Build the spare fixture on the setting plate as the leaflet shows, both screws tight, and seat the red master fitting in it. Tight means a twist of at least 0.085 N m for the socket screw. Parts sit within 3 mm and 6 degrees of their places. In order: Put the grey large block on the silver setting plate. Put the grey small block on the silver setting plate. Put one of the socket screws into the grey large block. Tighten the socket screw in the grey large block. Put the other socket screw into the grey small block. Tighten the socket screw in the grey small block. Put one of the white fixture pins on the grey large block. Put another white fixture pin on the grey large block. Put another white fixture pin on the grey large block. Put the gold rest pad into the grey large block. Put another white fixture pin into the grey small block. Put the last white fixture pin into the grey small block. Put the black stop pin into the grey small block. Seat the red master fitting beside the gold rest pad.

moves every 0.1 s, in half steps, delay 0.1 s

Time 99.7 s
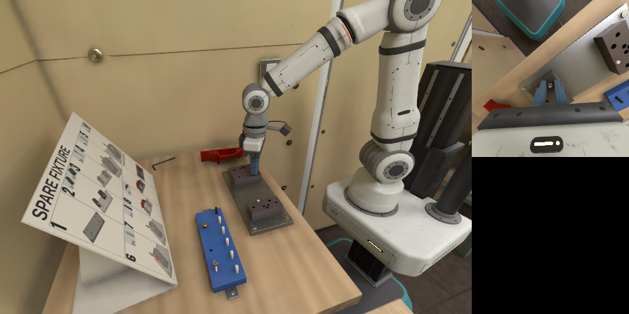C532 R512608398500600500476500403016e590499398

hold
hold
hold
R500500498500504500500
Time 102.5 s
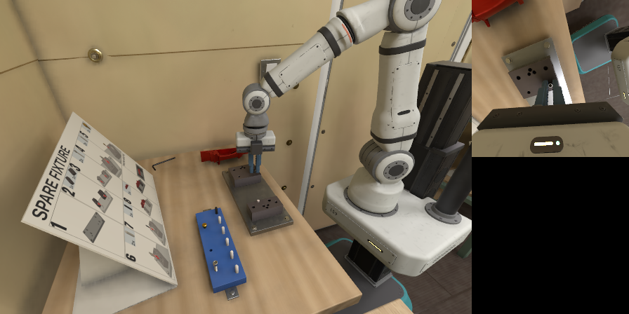C532 R512608399500600500600500496009e591499398

R500500498500626500500
R500500498500622500500
R500500498500610500500
R500500498500592500500
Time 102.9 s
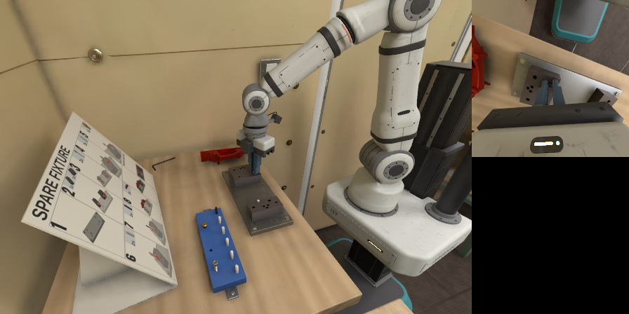C532 R512608399500600500562500421009e590499398

R500500498500556500500
R500500498500524500500
hold
hold
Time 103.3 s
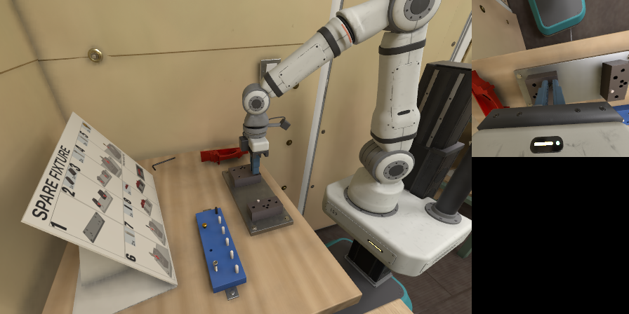C532 R512608398500600500522500403009e590499398

R500500498500498500510
R500500498500498500507
hold
hold
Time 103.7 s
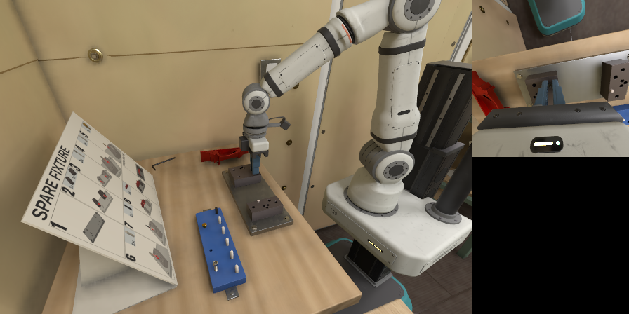C532 R512608398500600500522500403013e590499398

R500500500500494500500
R500500500500466500500
R500500500500432500500
R500500500498402500500
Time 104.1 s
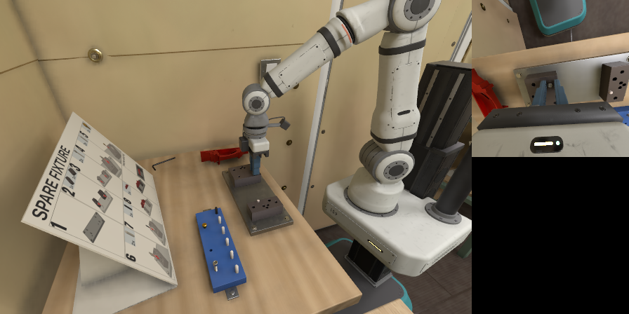C532 R512608398500600500530500405016e590499398

R500498500498386500500
R500498502500376500500
R500500502500374500500
R500500500500374500500
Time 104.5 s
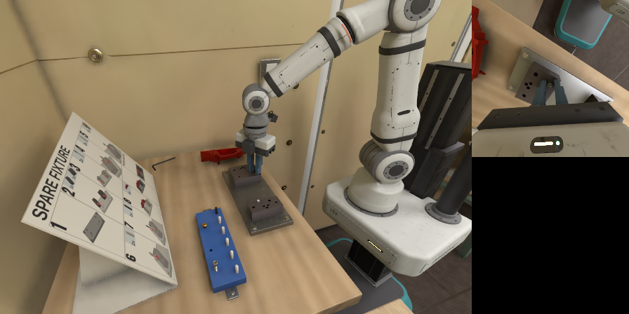C532 R512608398500600500587500450016e591499398

R500500500498376500500
R500500500498374500500
R500500500500374500500
R500500500500374500500
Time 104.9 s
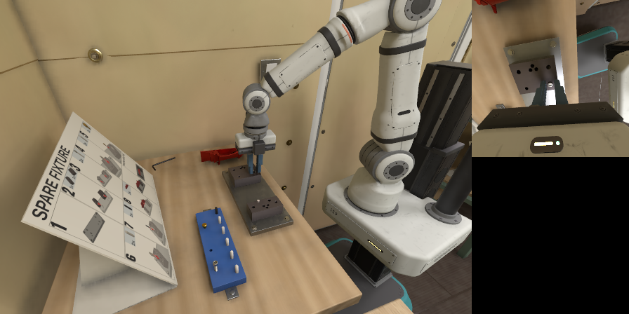C532 R512608398500600500594500534016e591499398

R500498500500376500500
R500500500500376500500
R500500500500374500500
R500500500500374500500
